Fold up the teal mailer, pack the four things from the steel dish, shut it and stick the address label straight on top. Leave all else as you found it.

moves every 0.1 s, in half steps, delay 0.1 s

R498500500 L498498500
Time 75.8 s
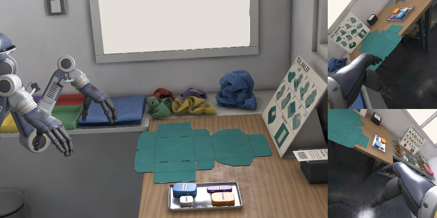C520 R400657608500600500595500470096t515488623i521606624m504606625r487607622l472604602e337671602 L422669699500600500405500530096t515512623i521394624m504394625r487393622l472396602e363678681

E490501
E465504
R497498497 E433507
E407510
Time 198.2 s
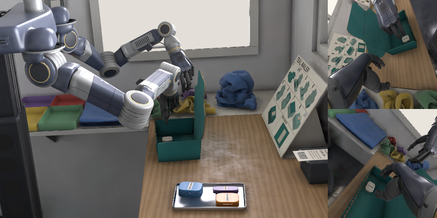C520 R487673703500600500495500600046t515516625i524578625m506577625r490540566l479539559e465627604 L503657751505598519457485589052t515487624i524420625m506420625r490460567l478461559e425637777

hold
Re491520507
Re481542514
Re476548520
Re476546522
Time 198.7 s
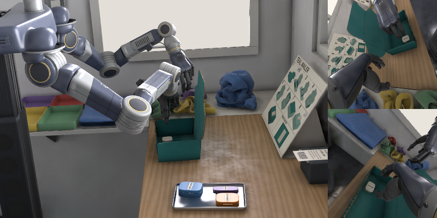C520 R487673703500600500495500600046t515516625i524578625m506577625r490540566l479539559e463632605 L503657751505598519457485589052t515487624i524420625m506420625r490460567l478461559e425637777

Re476542524
hold
hold
hold
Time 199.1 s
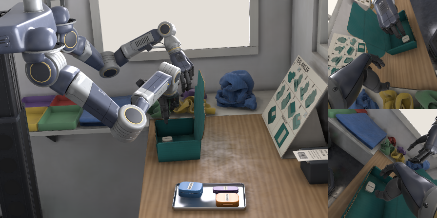C520 R486673703500600500495500600046t515516625i524578625m506577625r490540566l479539559e459640609 L503657751505598519457485589052t515487624i524420625m506420625r490460567l478461559e425637777

R508498455500510500500t500493500i500507500m500508500
R516498411500522500500t500484500i500516500m500516500
R517496393500526500500t500484500i500516500m500516500
R517494395500526500500
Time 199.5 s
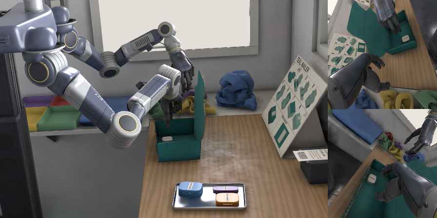C520 R489672690500600500506500600068t515506625i524589626m506588625r490540566l479539559e455642602 L503657751505598519457485589052t515487624i524420625m506420625r490460567l478461559e425637777

R521494399500526500500i500503500
R523494400498526500500
R521496399498526500500e456510454
R521498397500526500500e456508456
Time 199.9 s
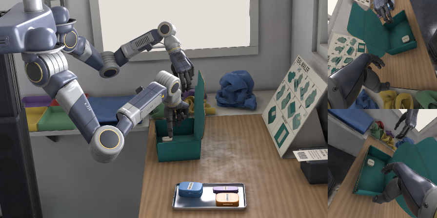C520 R493671670500600501524499597081t515499625i524595625m506595625r490540566l479539559e443647589 L503657751505598519457485589052t515487624i524420625m506420625r490460567l478461559e425637777

R521498397500526500500
R523498400500528500500
R527500404498532502500
R528500410498534502500
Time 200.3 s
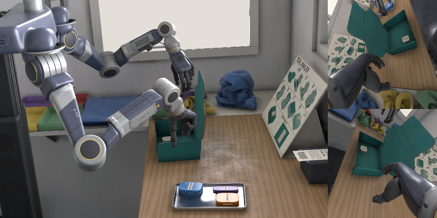C520 R499671645500600501546499589081t515499625i524595625m506595625r490540566l479539559e432650581 L503657751505598519457485589052t515487624i524420625m506420625r490460567l478461559e425637777

R527498418498534500500
R527496424500534500500e479498484
R528498430500536500500e485494487
R532500433498536500500e491496491
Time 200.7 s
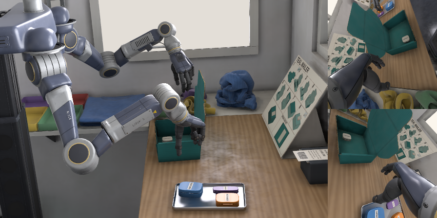C520 R506671627500600501568500573081t515499625i524595625m506595625r490540566l479539559e426651578 L503657751505598520457485589052t515487624i524420625m506420625r490460567l478461559e426637777

R534500437498536500500e497498494
R533498441500536498500e501496494
R531498443500534498500
R529500442498534500500
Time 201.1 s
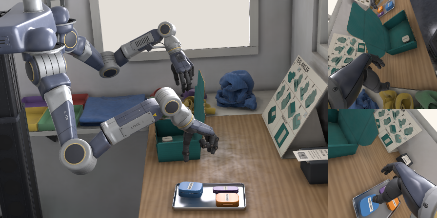C520 R513671613500600501586500552081t515499625i524595625m506595625r490540566l479539559e425650576 L503657751505598520457485589052t515487624i524420625m506420625r490460567l478461559e425637777

R529502444498536500500
R531502448500536498500
R533500447500536498500
R531500447500534500500
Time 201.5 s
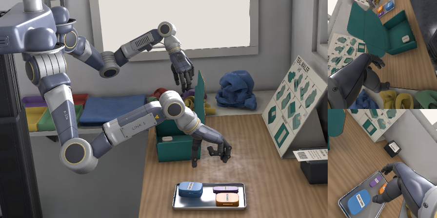C520 R521672601500600501596499526081t515499625i524595625m506595625r490540566l479539559e425649576 L503657751505598520457485589052t515487624i524420625m506420625r490460567l478461559e425637777

R531498445500534500500
R531500445498534500500
R526512450498532500500e514490497
R522526458500528498500e510496501
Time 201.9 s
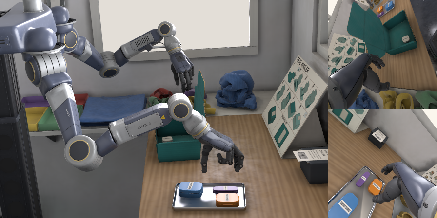C520 R528672589500600500600500501081t515499625i524595625m506595625r490540566l479539559e429647575 L503657751505598520457485589052t515487624i524420625m506420625r490460567l478461559e425637777

R514538475500516498500
R505542492
R498526500
R498506502498500500500
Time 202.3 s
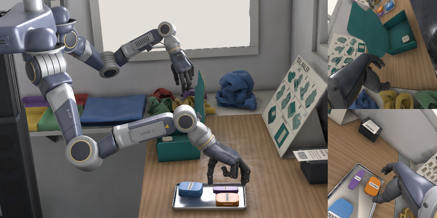C520 R531680584500600501600500490081t515499625i524595625m506595625r490540566l479539559e429648576 L503657751505598520457485589052t515487624i524420625m506420625r490460567l478461559e425637777

R498498502
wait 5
R498498502
hold
hold
R498498500
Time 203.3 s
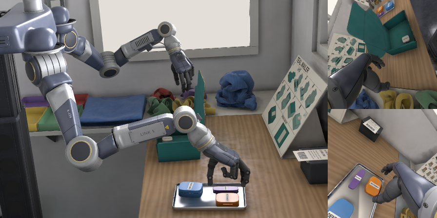C520 R531681584500600500600500490081t515499625i524595625m506595625r490540566l479539559e429649577 L503657751505598520457485589052t515487624i524420625m506420625r490460567l478461559e425637777

R498510498
R499532494
R499544494
R498542496
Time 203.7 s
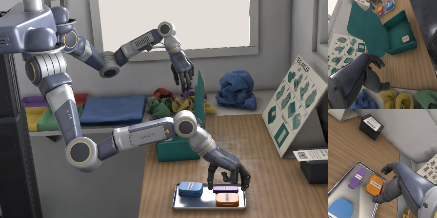C520 R531685584500600500600500490081t515499625i524595625m506595625r490540566l479539559e429649578 L503657751505598520457485589052t515487624i524420625m506420625r490460567l478461559e425637777

R498534498
R498524500
R498514500
hold
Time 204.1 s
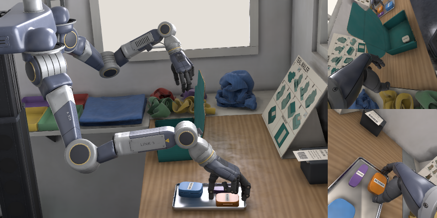C520 R531692583500600500600500490081t515499625i524595625m506595625r490540566l479539559e427651580 L503657751505598520457485589052t515487624i524420625m506420625r490460567l478461559e425637777

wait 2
Rt500504500i500495500m500495500
hold
Rt500504500i500496500m500495500
Rt500504500i500495500m500495500
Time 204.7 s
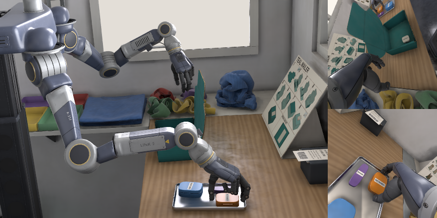C520 R531693583500600500600500490074t515502625i524591625m506591625r490540566l479539559e427652580 L503657751505598520457485589052t515487624i524420625m506420625r490460567l478461559e425637777

Rm500495500
Rt500504500i500495500m500495500
Rt500499500i499500500m501500500
Rt500505500i500498500m500498500
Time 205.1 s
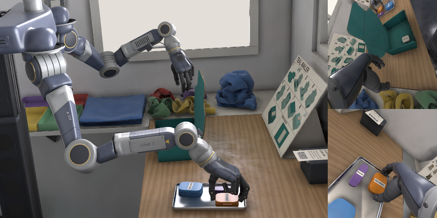C520 R531693583500600500600500490067t515504625i524587625m506586625r490540566l479539559e427652580 L503657751505598520457485589052t515487624i524420625m506420625r490460567l478461559e425637777

Rt500511500i500496500m500496499r500500497l501501498
Rt500516500i500493500m500493499
Rt500514500r500500497l501500497
Rt501515500i499492500m500492499r500500497l500500498
Rl500500498
Rr500500497l500500498
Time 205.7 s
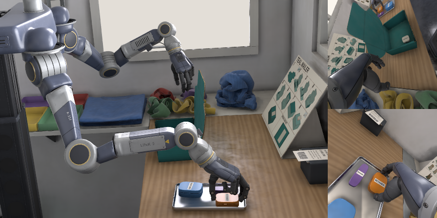C520 R531693583500600500600500490065t515506625i524586625m507586625r490540562l479539556e427652580 L503657751505598520457485589052t515487624i524420625m506420625r490460567l478461559e425637777

Rt501515499l501501498
R498492502r500501497l500501498
R498480502
R495460506500498500500r500501498l500500498e505486486
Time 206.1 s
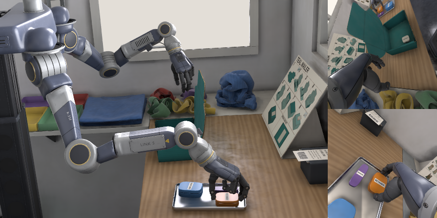C520 R531692583500600500600500490064t515506625i524586626m507586625r490540559l479540554e427652580 L503657751505598520457485589052t515487624i524420625m506420625r490460567l478461559e425637777

R491438513500494500500
R482438526500484500500
R470462544500472500500i500492500m499492499r499501499l500501499
R465478553500466500500
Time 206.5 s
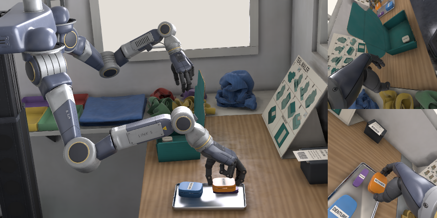C520 R528680588501600500600499499064t515506624i523586626m507586625r490541557l479540552e428649577 L503657751505598520457484589052t515487624i524420625m506420625r490460567l478461559e425637777

R465484555502464500500
R467486553500464500500r500502499
R467486555500464500500e494498495
R465488557502466502500e497498494
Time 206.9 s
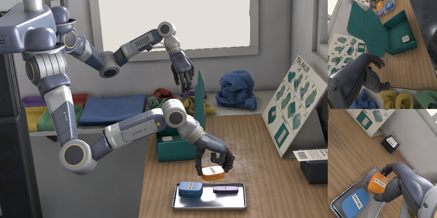C520 R521677600501600500596499527064t515506624i524586626m506585625r490543556l478541551e424651577 L503657751505598520457485589052t515487624i524420625m506420625r490460567l478461559e425637777

R463486553500466502500
R463486553500464500500
R463486553502464500500
R463486555502466500500
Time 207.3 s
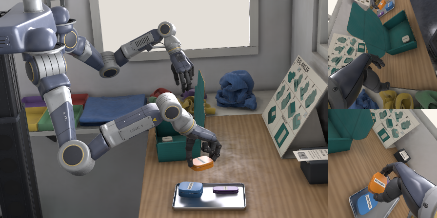C520 R513674612501600500586500551064t515506624i524586626m506585625r490543556l478541551e423651576 L503657751505598520457485589052t515487624i524420625m506420625r490460567l478461559e425637777

R467484557500466500500
R469486559500464500500
R469488559500464500500e518490498
R468490563500466500500e522488500
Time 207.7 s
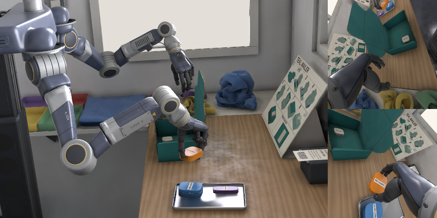C520 R506671625501600500569499573064t515506624i524586626m506585625r490543556l478541551e425651577 L503657751505598520457485589052t515487624i524420625m506420625r490460567l478461559e425637777

R468492567500466502500
R469492574500464500500
R471492580502464500500
R473494584502466500500
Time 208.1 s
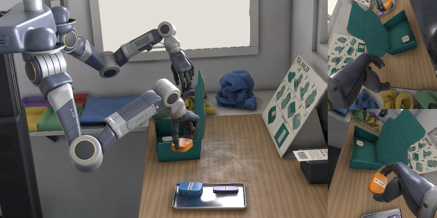C520 R500670641501600500546500589064t515506624i524586626m506585625r490543556l478541551e430649578 L503657751505598520457484589052t515487624i524420625m506420625r490460567l478461559e425637777

R474496588500466500500
R476498592500466500500e554480529
R477500596500464500500e557478535
R477500598500464500500e558480545
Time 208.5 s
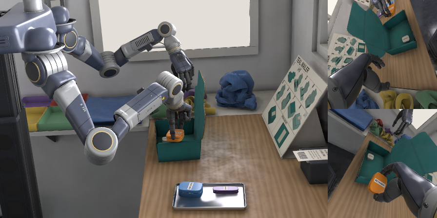C520 R495669661500600500521500598064t515506624i524586626m506585625r490543556l478541551e440646584 L503657751505598520457484589052t515487624i524420625m506420625r490460567l478461559e425637777

R475498598502466500500e554482551
R477514578502472500500e536490545
R486542547502482498500
R492562521502492498500
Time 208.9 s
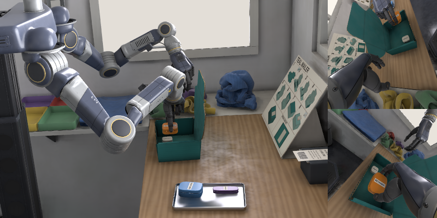C520 R491672681500600500497500600064t515506624i524586626m506585625r490543556l478541551e451642594 L503657751505598519457485589052t515487624i524420625m506420625r490460567l478461559e425637777

R496572504
R498566498500500500500
R498554498
R498540498
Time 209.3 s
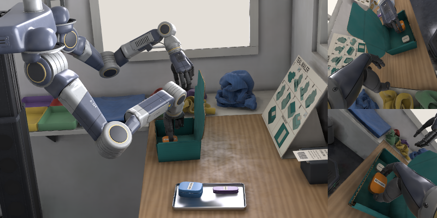C520 R490687682500600500495500600064t515506624i524586626m506585625r490543556l478541551e448648597 L503657751505598520457485589052t515487624i524420625m506420625r490460567l478461559e425637777

R498528496
R498516496
hold
hold
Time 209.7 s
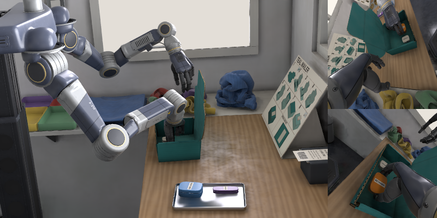C520 R490692682500600500495500600064t515506624i524586626m506585625r490543556l478541551e445650598 L503657751505598519457485589052t515487624i524420625m506420625r490460567l478461559e425637777

R498498500
hold
Rt500507500i500496500m500496500
Rt500499500i500499500m500499500
R498498498t500499500i500502500m500502500
Rt500498500i500503500m500503500
Rt500497500i500504500m500504500
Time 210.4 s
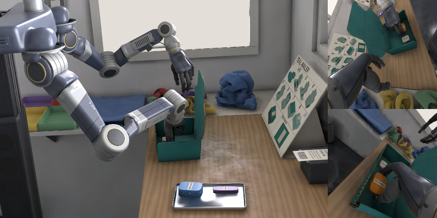C520 R490692682500600500495500600067t515504624i524586626m506586625r490543556l478541551e445650598 L503657751505598519457485589052t515487624i524420625m506420625r490460567l478461559e425637777

Ri500504500m500504500
Rt500499500m500504500r500498504l500499502
Ri500502500r500499503l501498505
Rm500501500r500498507l500499504
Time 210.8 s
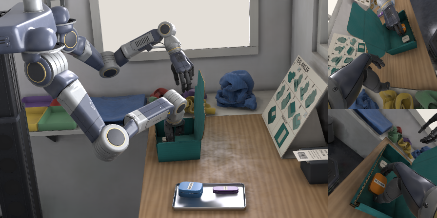C520 R490692682500600500495500600075t515501624i524591626m506591625r490543557l478541552e445650598 L503657751505598519457485589052t515487624i524420625m506420625r490460567l478461559e425637777

R498498498r500499504
R498478498r500500504l500500502e510488495
R500442498r500500502e523476492
R500416498r500500502e531470493
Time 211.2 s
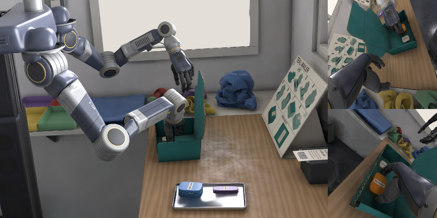C520 R490690682500600500495500600075t515502624i524592626m506592625r490541563l478540556e446649597 L503657751505598519457485589052t515487624i524420625m506420625r490460567l478461559e425637777

R502410500r500500502l500500502e532468497
R502430500r500500502e526472500
R498468500r500499501
Rr500499501l501500501
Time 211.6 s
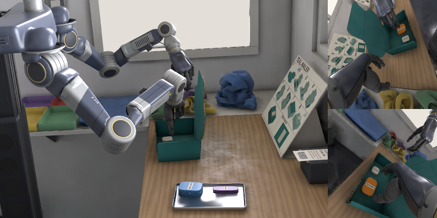C520 R491673682501600500496500600075t515502624i524592626m506592625r490541565l478540558e452643596 L503657751505598519457485589052t515487624i524420625m506420625r490460567l478461559e425637777

R498500498
hold
Rl500499500
hold
R498500498
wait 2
R504498460497514494500t500496500i500505500m500504500
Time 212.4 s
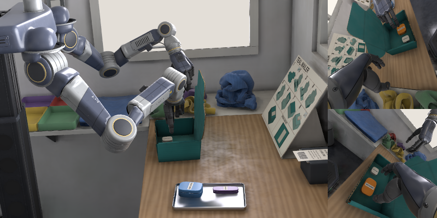C520 R491672682500600500495500600075t515502624i524592626m506592625r490540566l478539559e452643596 L503657751505598519457485589052t515487624i524420625m506420625r490460567l478461559e425637777

R511496423491526489500t500494500i500506500m500506500
R514494409491532487500
R516494411491532487500e460508454
R516496413489532489500e462504456
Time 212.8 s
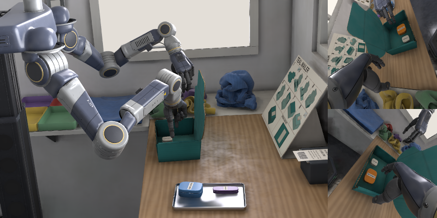C520 R493672668507600495512504599086t515496624i524597626m506597625r490540566l478539559e445645588 L503657751505598519457485589052t515487624i524420625m506420625r490460567l478461559e425637777

R516498415489532489500
R515498421489532489500
R514498427489532489500
R512498437491532489500
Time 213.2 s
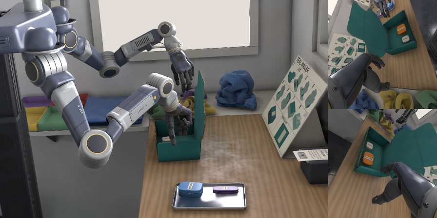C520 R497671649513598485537510592087t515496624i524598626m506598625r490540566l478539559e435647580 L503657751505598519457485589052t515487624i524420625m506420625r490460567l478461559e425637777

R507498444491532491500
R507498448493534491500
R506498452493534491500e480506494
R506498456493534493500e488504495
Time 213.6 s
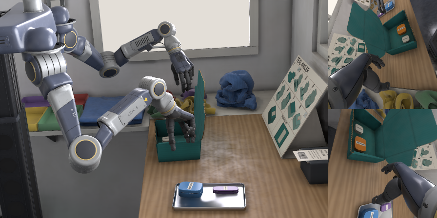C520 R500671636515596475560511579087t515496624i524598626m506598625r490540566l478539559e428650578 L503657751505598520457485589052t515487624i524420625m506420625r490460567l478461559e425637777

R506500460493534493500
R505500464495534493500
R505500464495534493500
R505500464495534493500
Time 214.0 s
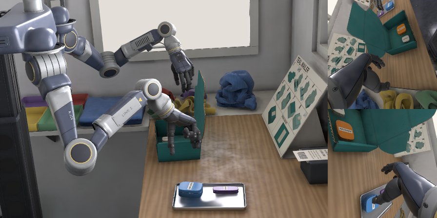C520 R501671627512594467579511560087t515496624i524598626m506598625r490540566l478539559e425652578 L503657751505598520457485589052t515487624i524420625m506420625r490460567l478461559e426637777

R503500468495534493500
R503498468495534493500
R505498468495534493500
R505500468494536495500e510498505
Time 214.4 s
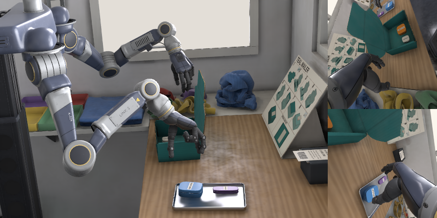C520 R503671619507592461592509537087t515496624i524598626m506598625r490540566l478539559e424654580 L503657751505598520457485589052t515487624i524420625m506420625r490460567l478461559e426637777

R503502466494536495500e512498505
R503500466495534493500e509500507
R503500468495534493500
R503500468495534493500
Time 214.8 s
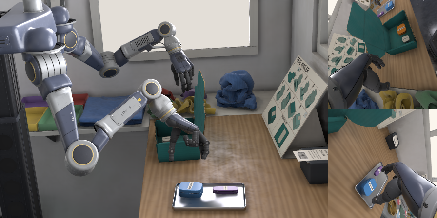C520 R504671611499590457599506510087t515496624i524598626m506598625r490540566l478539559e425654582 L503657751505598520457485589052t515487624i524420625m506420625r490460567l478461559e425637777

R501502468495534493500
R503512468494532495500
R504524472494528495500
R502536482496518496500
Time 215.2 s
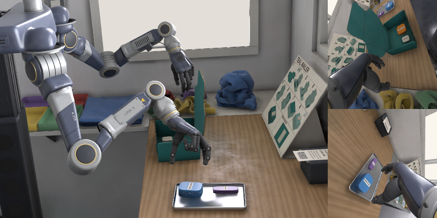C520 R504672605493589455599502487087t515496624i524598626m506598625r490540566l478539559e427654584 L503657751505598520457485589052t515487624i524420625m506420625r490460567l478461559e425637777

R496540496
R496524500500500500500
R498508500
hold
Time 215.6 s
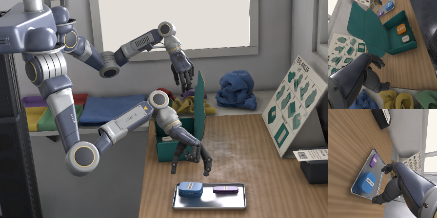C520 R504680602489588454597500476087t515496624i524598626m506598625r490540566l478539559e425657586 L503657751505598520457485589052t515487624i524420625m506420625r490460567l478461559e425637777

hold
R498520500e496500498
R498542500
R498544498
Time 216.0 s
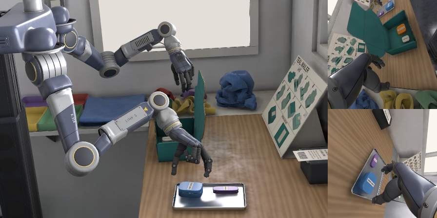C520 R504682602489588454597500477087t515496624i524598626m506598625r490540566l478539559e424657586 L503657751505598520457485589052t515487624i524420625m506420625r490460567l478461559e425637777

R500538498
R500530500
R498522500
R498510500
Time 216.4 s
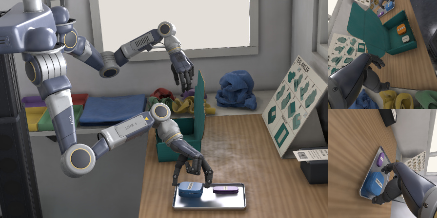C520 R505690602489588454597500476087t515496624i524598626m506598625r490540566l478539559e421659588 L503657751505598520457485589052t515487624i524420625m506420625r490460567l478461559e425637777

hold
hold
Rt500505500i500497500m500496500
Ri500496500m500495500
Rt500505500i500496500m500495500
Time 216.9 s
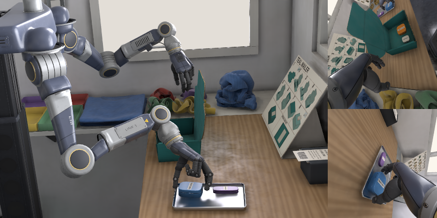C520 R505692602489588454597500477082t515498624i524596626m506596625r490540566l478539559e420659588 L503657751505598520457485589052t515487624i524420625m506420625r490460567l478461559e425637777

Rt500505500i500496500m500495500
Rt500505500i500496500m500495500
Rt500505500i500496500m500495500
Rt500501500i500496500m500495500
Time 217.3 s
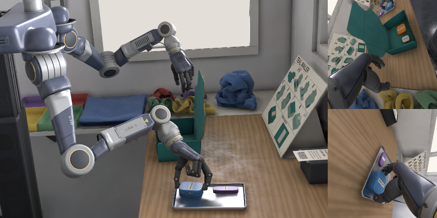C520 R505692602489588454597500477072t515504624i524591626m506590625r490540566l478539559e420659588 L503657751505598520457485589052t515487624i524420625m506420625r490460567l478461559e425637777

Ri500501500m501500500
Rt500506500i500499500m500498500r500500499
Rt500513500i499496500m500496499r500500497l501501498
Rt500517500i499493500m500493499
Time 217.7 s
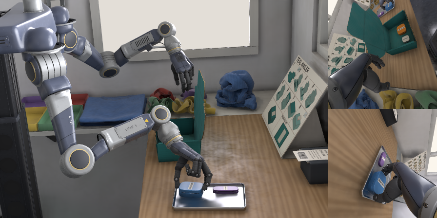C520 R505692602489588454597500477070t515504624i524590626m506589625r490540566l478539559e420659588 L503657751505598520457485589052t515487624i524420625m506420625r490460567l478461559e425637777

Rt500515500r500500497l501501497
Rt500516499i500492500m500491499r500500497
Rr500500497l500500498
Rr500500497l500500498
hold
R498484500r500501497l500501498
R498468502
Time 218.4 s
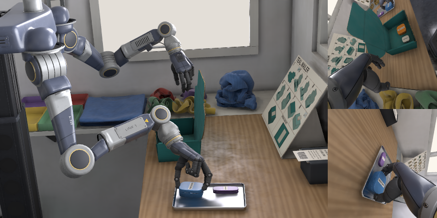C520 R505692602489588454597500477068t515506624i524589625m506589625r490540560l479540554e420659588 L503657751505598520457485589052t515487624i524420625m506420625r490460567l478461559e425637777

R497448508500492500500
R495438516500482500500t501516499r500501498l500501498e516484481
R494452524500472500500
R493474530500466500500
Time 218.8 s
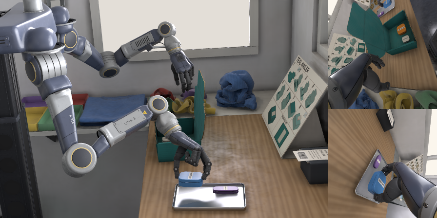C520 R505682604492588454599500483068t515506624i524589625m506589625r490541558l478541552e423657586 L503657751505598520457485589052t515487624i524420625m506420625r490460567l478461559e425637777

R493484532500464500500t501516500r499501499
R491486531500464500500
R491486529500464500500
R491488529500464500500e490492481
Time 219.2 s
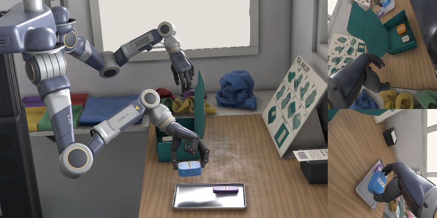C520 R504677611505588453599500510068t515505624i524589625m506589625r490542556l478542551e420657583 L503657751505598520457485589052t515487624i524420625m506420625r490460567l478461559e425637777

R491488529502462500500e492488477
R491486529502462500500
R491486531500464500500
R491488531500464500500
